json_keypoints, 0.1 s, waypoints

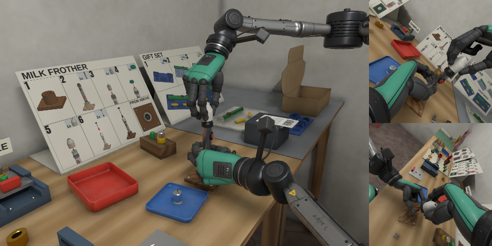R 532 30 179, -1 1 -100, 9 100 1, 24, tips 15 27 124, 24 65 125, 6 67 125, -10 43 56, -22 42 51. L 527 36 89, 63 -76 -17, -77 -64 0, 16, tips 16 -31 124, 25 -62 125, 7 -62 125, -10 -42 56, -22 -41 51. Base. Camera 196 570 383, 56 -75 -34, -81 -59 -2
{"right": {"points": [533.2, 29.3, 299.2, 529.8, 8.6, 179.1, 533.5, 52.1, 179.4], "thumb": [14.5, 27.4, 124.0], "index": [24.0, 64.6, 125.4], "middle": [6.0, 67.4, 125.3], "ring": [-9.8, 42.9, 55.8], "little": [-22.0, 42.1, 50.7]}, "left": {"points": [451.2, 126.8, 109.2, 513.4, 24.7, 88.5, 540.9, 47.6, 88.5], "thumb": [16.0, -31.2, 124.0], "index": [25.3, -62.1, 124.9], "middle": [6.7, -61.9, 124.9], "ring": [-10.0, -42.5, 56.0], "little": [-21.7, -41.3, 50.9]}, "base": [0.0, 0.0, 0.000]}

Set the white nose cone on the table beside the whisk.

{"right": {"points": [533.7, 29.1, 299.5, 532.4, 15.8, 179.4, 531.8, 44.4, 179.6], "thumb": [16.5, 47.1, 118.1], "index": [22.3, 54.7, 122.6], "middle": [6.0, 58.5, 122.5], "ring": [-9.9, 43.1, 55.7], "little": [-21.6, 42.2, 50.6]}, "left": {"points": [451.5, 126.6, 109.6, 519.4, 29.2, 88.8, 535.6, 42.8, 89.0], "thumb": [21.0, -67.1, 107.0], "index": [21.0, -43.8, 117.1], "middle": [5.6, -46.2, 118.1], "ring": [-10.3, -41.9, 56.3], "little": [-21.1, -40.8, 51.2]}, "base": [0.3, 0.0, -0.001]}
